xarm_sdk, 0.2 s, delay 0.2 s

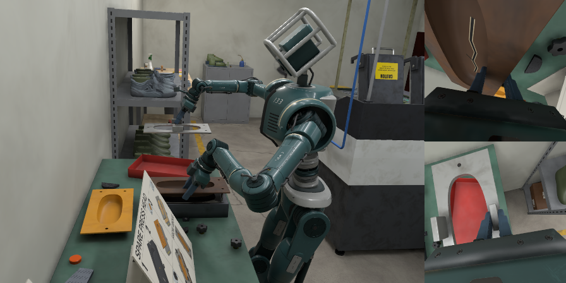R 522 -405 220, 49 6 -87, 13 -99 0, 14. L 438 153 105, 50 -10 -86, -13 97 -19, 36. Base. Camera 379 1345 697, -2 -95 -31, -100 0 6
right.set_servo_cartesian([522.0, -404.6, 219.8, -179.9, -29.9, 7.1])
right.set_gripper_position(107)
left.set_servo_cartesian([437.5, 152.5, 105.4, -167.5, 28.2, -166.5])
left.set_gripper_position(281)
base.move(0.0, 0.0, 0.0)

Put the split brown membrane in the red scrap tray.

right.set_servo_cartesian([521.1, -404.2, 222.0, -179.1, -30.0, 6.7])
right.set_gripper_position(0)
left.set_servo_cartesian([454.7, 95.0, 137.2, -167.3, 28.4, -169.3])
left.set_gripper_position(3)
